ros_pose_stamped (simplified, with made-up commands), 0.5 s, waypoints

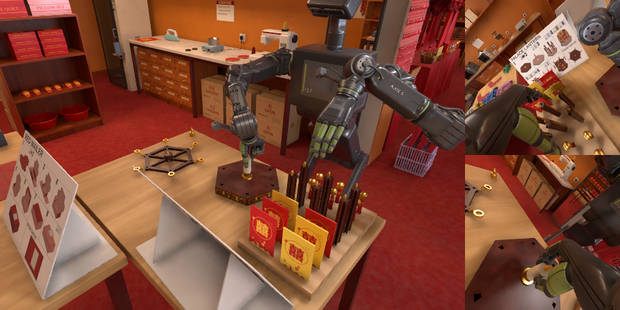R 470 -52 73, 0 0 -100, -90 -43 0, 20, tips 15 29 124, 24 64 126, 6 64 125, -10 40 64, -21 39 58. L 459 219 239, 0 0 -100, -100 0 0, 96, tips 15 12 123, 21 -106 124, 4 -106 125, -13 -107 122, -28 -104 102. Base. Camera 1169 531 626, -63 -59 -50, -68 73 0
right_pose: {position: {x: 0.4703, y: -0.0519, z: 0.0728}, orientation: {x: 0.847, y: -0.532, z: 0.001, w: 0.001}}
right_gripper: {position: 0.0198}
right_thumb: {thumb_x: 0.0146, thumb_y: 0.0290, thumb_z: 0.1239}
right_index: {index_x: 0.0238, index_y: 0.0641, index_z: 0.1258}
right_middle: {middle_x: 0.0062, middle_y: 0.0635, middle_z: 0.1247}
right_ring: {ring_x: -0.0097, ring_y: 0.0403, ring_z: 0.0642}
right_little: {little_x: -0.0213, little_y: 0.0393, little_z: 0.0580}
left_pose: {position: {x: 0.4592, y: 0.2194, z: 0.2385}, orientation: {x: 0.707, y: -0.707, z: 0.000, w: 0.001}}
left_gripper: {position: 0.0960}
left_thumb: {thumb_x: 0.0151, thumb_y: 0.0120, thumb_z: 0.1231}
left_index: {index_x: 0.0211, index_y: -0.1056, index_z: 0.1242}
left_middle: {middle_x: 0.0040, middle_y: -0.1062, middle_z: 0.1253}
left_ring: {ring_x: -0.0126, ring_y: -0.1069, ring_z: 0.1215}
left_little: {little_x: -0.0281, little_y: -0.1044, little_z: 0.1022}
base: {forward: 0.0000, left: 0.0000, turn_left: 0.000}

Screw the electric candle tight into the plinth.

right_pose: {position: {x: 0.4717, y: -0.0517, z: 0.0725}, orientation: {x: 0.562, y: -0.827, z: 0.002, w: -0.004}}
right_gripper: {position: 0.0033}
right_thumb: {thumb_x: 0.0194, thumb_y: 0.0656, thumb_z: 0.1078}
right_index: {index_x: 0.0210, index_y: 0.0425, index_z: 0.1171}
right_middle: {middle_x: 0.0053, middle_y: 0.0462, middle_z: 0.1164}
right_ring: {ring_x: -0.0096, ring_y: 0.0402, ring_z: 0.0585}
right_little: {little_x: -0.0207, little_y: 0.0397, little_z: 0.0532}
left_pose: {position: {x: 0.4593, y: 0.2191, z: 0.2386}, orientation: {x: 0.707, y: -0.707, z: -0.001, w: 0.001}}
base: {forward: 0.0001, left: -0.0001, turn_left: 0.000}
